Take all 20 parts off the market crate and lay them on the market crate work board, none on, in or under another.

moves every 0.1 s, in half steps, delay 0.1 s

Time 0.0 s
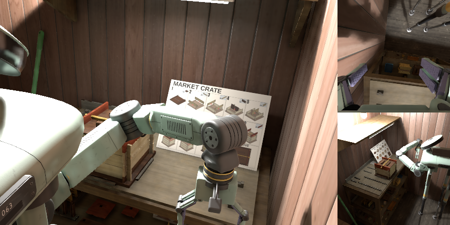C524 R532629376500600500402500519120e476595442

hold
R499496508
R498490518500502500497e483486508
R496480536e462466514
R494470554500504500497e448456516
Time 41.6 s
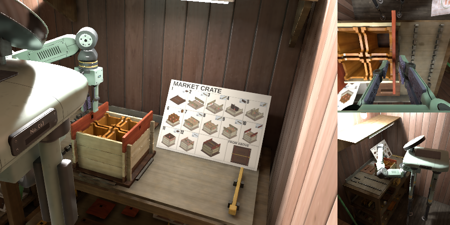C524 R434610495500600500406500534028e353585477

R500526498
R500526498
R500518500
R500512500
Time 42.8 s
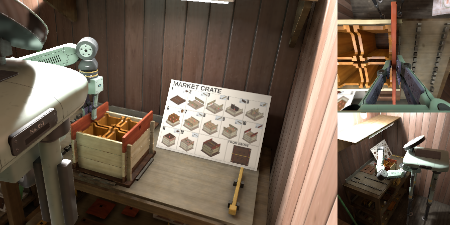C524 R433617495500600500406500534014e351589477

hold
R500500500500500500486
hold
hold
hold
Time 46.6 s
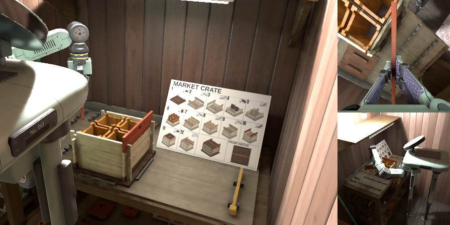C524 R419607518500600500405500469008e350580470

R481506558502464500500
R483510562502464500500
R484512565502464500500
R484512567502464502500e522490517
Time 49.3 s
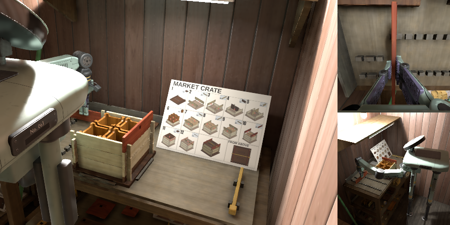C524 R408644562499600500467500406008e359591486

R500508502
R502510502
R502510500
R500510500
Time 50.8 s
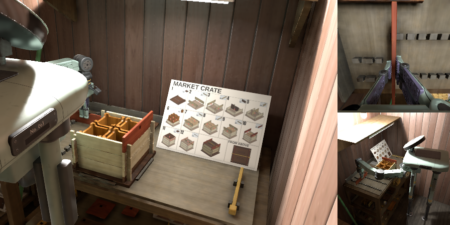C524 R408649562499600500467500406008e358593486

R500510500
R502506500
hold
hold
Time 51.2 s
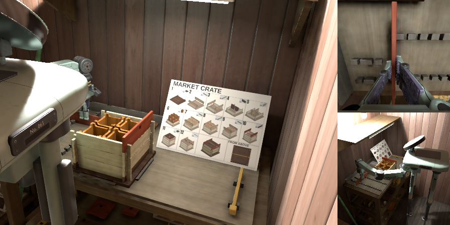C524 R408650562500600500467500406008e358594487

hold
R500502500502500500515
R500502500502500500512
hold
hold
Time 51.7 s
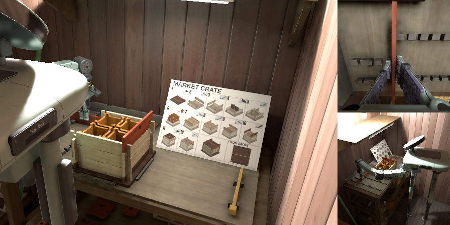C524 R408651562500600500467500406015e358595486

hold
hold
R500494500
R500486500
R500472500
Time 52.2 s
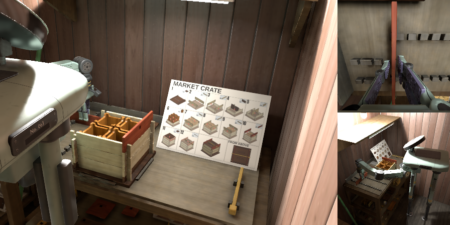C524 R408650562500600500467500406020e358594486

R502462498
R505450495500504500500
R508438487500510500505
R515426478500518500500
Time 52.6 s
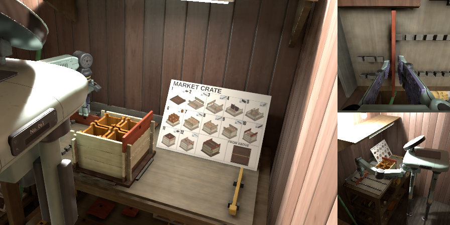C524 R409643561500600501466500406020e359591486

R520420470498524500504
R524418465498528500500
R527422459500532500500
R532428453500534500500
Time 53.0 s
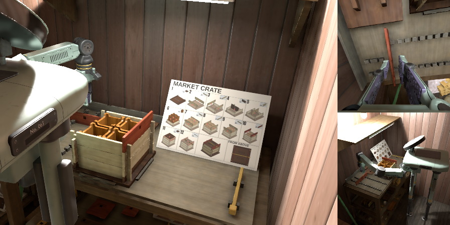C524 R413627556500600500451500413024e360584483

R534440450498534500500
R539454446498534500504
R539468440500534500500e502480486
R542478436500534500500e500484486
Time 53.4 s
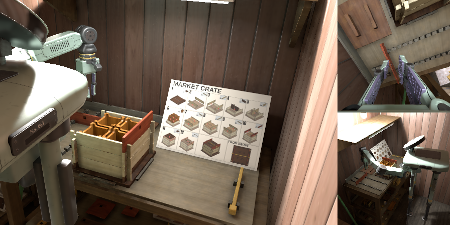C524 R420614545500600501431501427025e361579481

R544484435498534500497
R546488437498534500500
R546488435498534500500
R546488433498536500500
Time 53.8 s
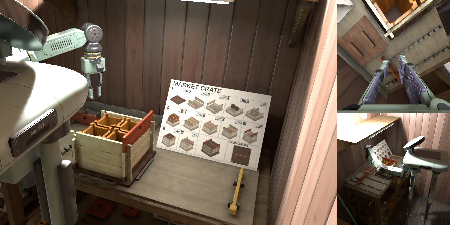C524 R429610532500600501416500447025e361576478

R546488433498536500500
R546488433500534500500
R546488435500534500500
R550488435498534500500
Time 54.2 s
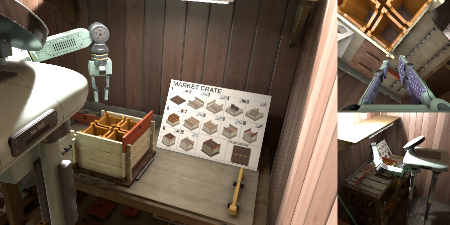C524 R439607518500600501405500470025e362575479

R554490436498534500500e527488513
R560492435498532500500
R564496433498532500500
R570500434498532500500e552502536
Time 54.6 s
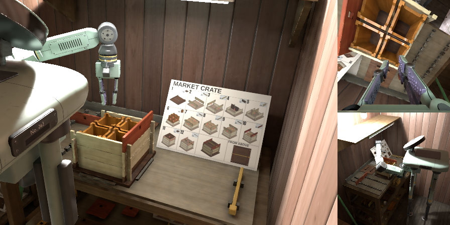C524 R450605504500600501400500493025e368573482

R574502436500530500500e563512546
R576504434500530500500
R574504434498528500500
R568506440498526498500e565498526
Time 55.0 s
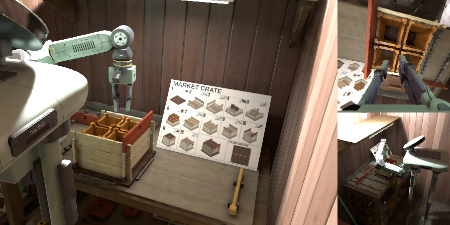C524 R468605489499600501402499519025e384573491

R556510448498522498500e566518534
R540514465500516498500e551522530
R529514477500510500500
R516512488500506500500
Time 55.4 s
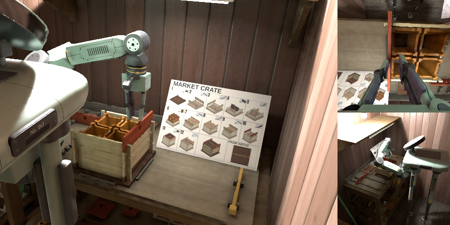C524 R478607480500600501405500532025e393575495

R504510496
hold
hold
hold
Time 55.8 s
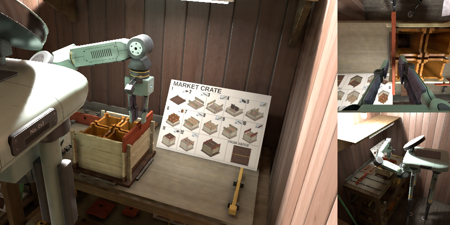C524 R480609478500600501406499534025e396576496

R500504500
R500510500498500500503
R500518500
R500524502500500500496
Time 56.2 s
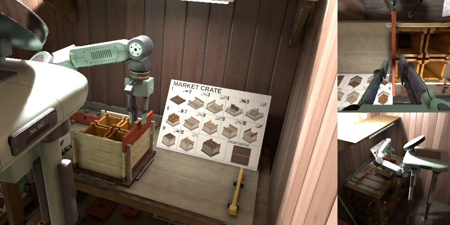C524 R480610478500600500406500534028e395576497

R500526502
R500524500
R500520500
R498514500
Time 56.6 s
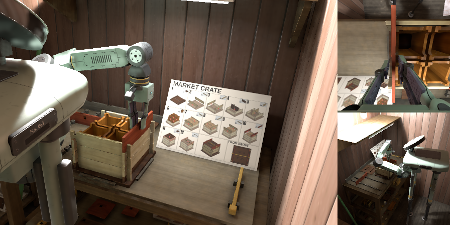C524 R480616478500600500406500534022e395578498

R500506500
R500502500
hold
hold
R500500500500498500496
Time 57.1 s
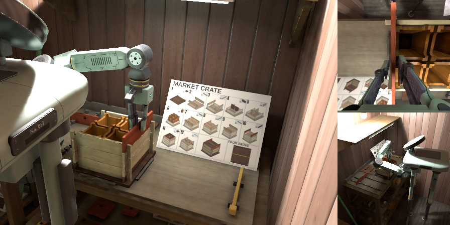C524 R480617478500600500406500534022e394579498

R500500500500498500492
hold
R502498500
hold
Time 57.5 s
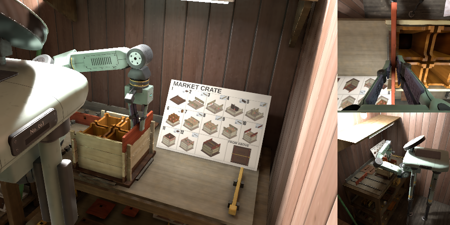C524 R480617478500600500406500533014e394579498

R500500498
hold
R500500500
R500500500500500498486
hold
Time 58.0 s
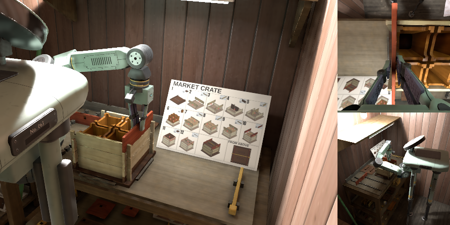C524 R480617478500600500406500533014e395579498

R500500500500500500500
hold
hold
hold
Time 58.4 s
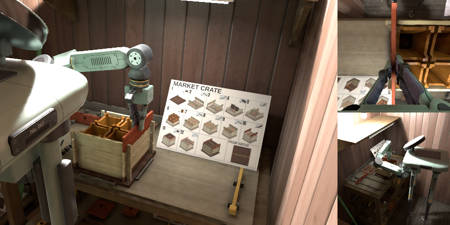C524 R480617478500600500406500533009e394579498

hold
hold
hold
hold
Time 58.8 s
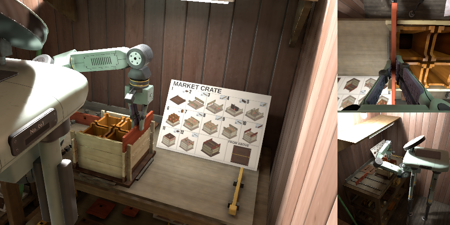C524 R480617478500600500406500533008e394579498

R500498500
R500496500
R500490500
R500486500
R500484500
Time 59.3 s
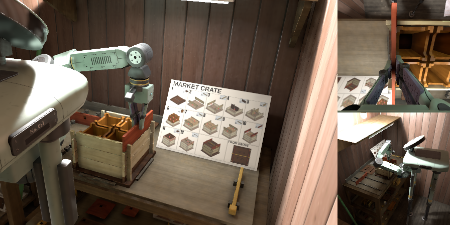C524 R480615478500600500406500533008e394579498

R500482500
R500478500
R498478500
R491476505500498500500
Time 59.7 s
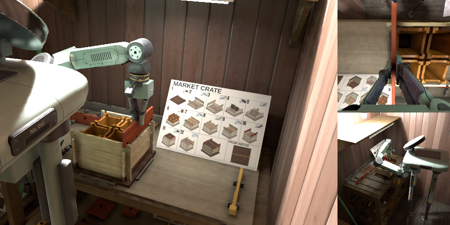C524 R480611478500600500406500533008e395577497

R482476512500494500500
R465478522500486500500
R448482532500480500500e446498482
R429488542500476500500
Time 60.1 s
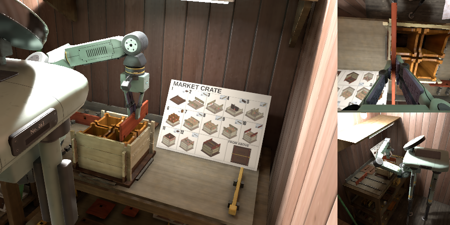C524 R475607481501600500404501527008e391576496

R418494549500472502500
R411496552500468502500
R411498554500468502500
R413498554500468500500
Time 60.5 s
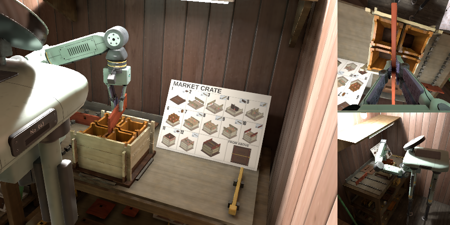C524 R457605492501600500400501506008e376579491

R419498555500468500500e436514464
R425500556500466502500
R433504555502466502500e455490458
R437506557502464502500e457478451
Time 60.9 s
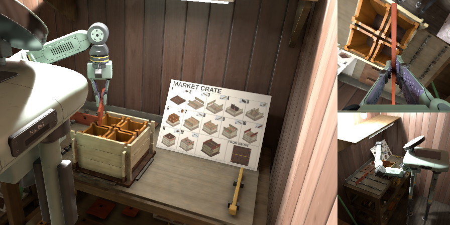C524 R441605503501600499402500482008e362583484

R441504557502464500500e467484458
R441504559500464500500e475496471
R443504560500464500500
R443506560502464502500
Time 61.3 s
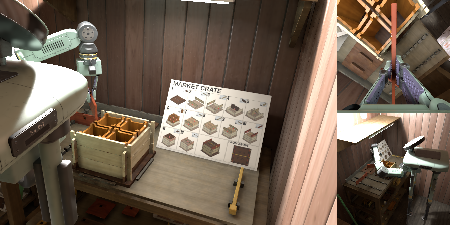C524 R428607515501600499410500457008e355581476

R445508558502464500500
R450512563502464500500
R456516563500464500500
R466520564500464502500
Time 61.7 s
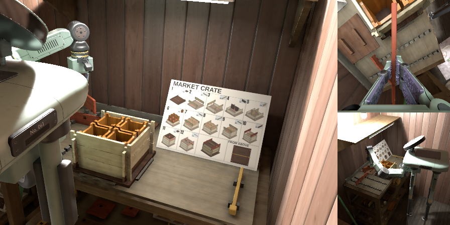C524 R416609528501600500424500435008e352582474

R472522565502464502500
R476524568502464500500
R476526566502466500500
R479536562502466500500
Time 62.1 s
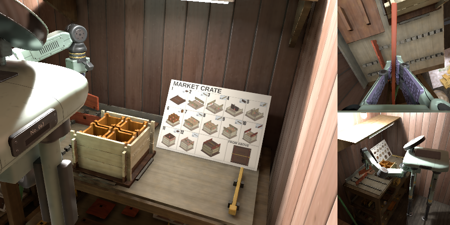C524 R410613542500600499443500418008e354583477

R483548556502468500500
R489562545502474500500
R494572534502480500500
R497578522502486500500
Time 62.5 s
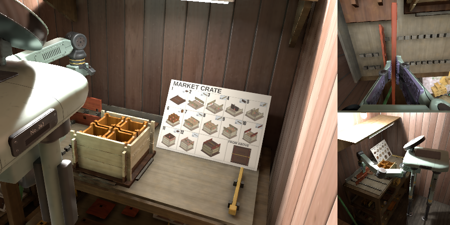C524 R406624553500600500462500408008e356586481

R501574510500492500500
R502564502
R500554500
R500540500
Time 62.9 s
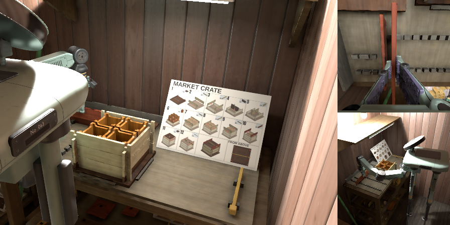C524 R406639555500600500467500406008e354593482

R500530500
R500518500
R500510500
hold
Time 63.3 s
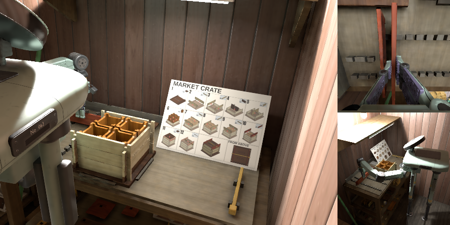C524 R406645555500600500467500406008e353597483

hold
hold
R500502498
R500504498
R500506500
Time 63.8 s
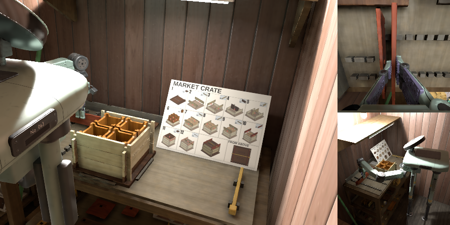C524 R406646554500600500467500406008e352597482

R500508500
R500510500
R498510500
R498510500
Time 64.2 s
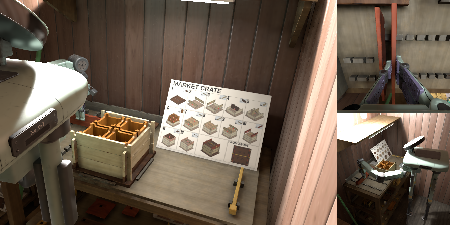C524 R406647554500600500467500406008e352598482

R500512500
R500512500
R500512500
R500510500
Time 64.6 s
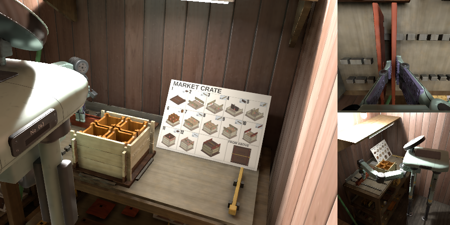C524 R406650555500600500467500406008e352599482

R500506500
R500506500
hold
hold
R500508500500500500514
R500508500500500500510
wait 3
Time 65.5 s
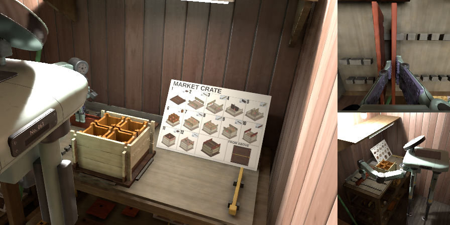C524 R406650554500600500467500406008e351599482

hold
R502502500
hold
hold
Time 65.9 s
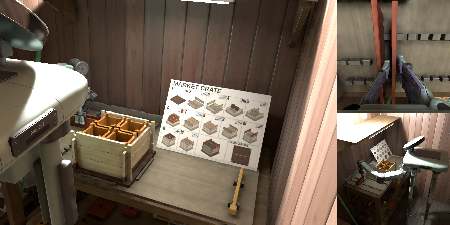C524 R406651555500600500467500406018e351600483

hold
R500494500
R500484498
R500472498
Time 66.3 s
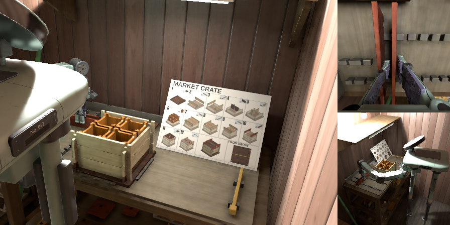C524 R406650555500600500467500406018e352600483

R500460498
R503448492
R508438481500500500505
R516430470
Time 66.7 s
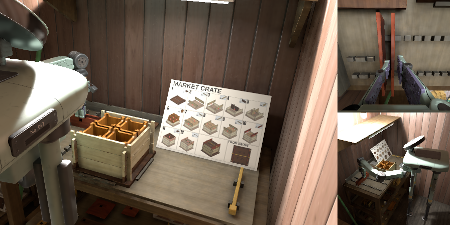C524 R406641553500600500467500406018e352596482

R523428460500502500503
R528428449
R531430439
R534442434
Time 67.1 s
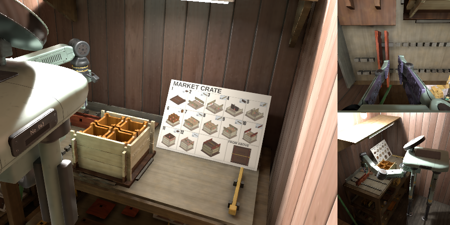C524 R411626544500600501466501406021e353588479

R537454426e497464473
R540468416
R541478410
R541484410
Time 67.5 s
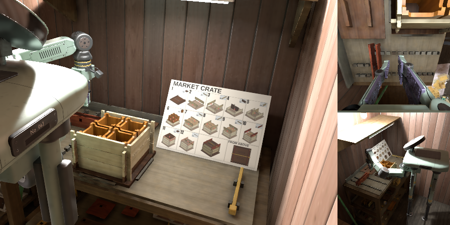C524 R419617528500600501466501406021e352581473

R541486406
R541488406
R543488406e500502502
R547490407e505504511
